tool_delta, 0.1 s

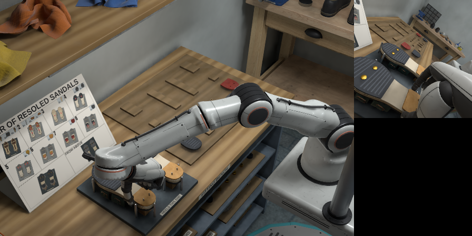R -98 1217 1036, 0 100 0, 61 0 79, 41, tips 21 24 177, 21 108 178, 9 64 89, -14 61 80, -31 59 72. Base. Camera 2130, 1 66 76, 100 -2 0

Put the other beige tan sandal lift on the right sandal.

R500499487500500500507t500495500i500505500m500499508r500500505l500499504 B500500500
